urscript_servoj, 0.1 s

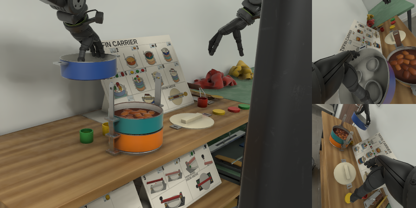R joints 45 44 -53 92 83 -64 -42, 517 -155 242, 0 0 -100, 28 96 0, 81, tips 13 -10 103, 18 89 104, 3 89 105, -11 90 102, -24 88 86. L joints 26 79 -54 117 58 -34 18, 432 295 230, -1 -4 -100, -89 46 -1, 81, tips 2 23 93, 18 -109 91, 3 -111 90, -11 -111 87, -26 -105 69. Torso joints 938. Base. Camera -537 379 414, 92 -26 -29, -26 -96 3
servoj([0.7797, 0.7653, -0.9252, 1.6025, 1.4439, -1.1088, -0.7339]) # right
rq_move(0) # right
set_thumb([0.013, -0.010, 0.103]) # right
set_index([0.018, 0.089, 0.104]) # right
set_middle([0.003, 0.089, 0.105]) # right
set_ring([-0.011, 0.090, 0.102]) # right
set_little([-0.024, 0.088, 0.086]) # right
servoj([0.4589, 1.3735, -0.9495, 2.0491, 1.0111, -0.5921, 0.3207]) # left
rq_move(0) # left
set_thumb([0.002, 0.023, 0.093]) # left
set_index([0.018, -0.109, 0.091]) # left
set_middle([0.003, -0.111, 0.090]) # left
set_ring([-0.011, -0.111, 0.087]) # left
set_little([-0.026, -0.105, 0.069]) # left
set_torso([0.938])
set_base([0.000, 0.000, 0.0000])

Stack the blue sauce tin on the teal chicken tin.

servoj([0.4541, 1.3166, -0.9289, 2.1291, 0.8719, -0.6821, 0.4742]) # left
set_thumb([0.011, 0.050, 0.064]) # left
set_index([0.025, -0.121, 0.081]) # left
set_middle([0.003, -0.119, 0.085]) # left
set_ring([-0.017, -0.123, 0.076]) # left
set_little([-0.026, -0.106, 0.069]) # left
set_base([0.000, 0.000, -0.0002])
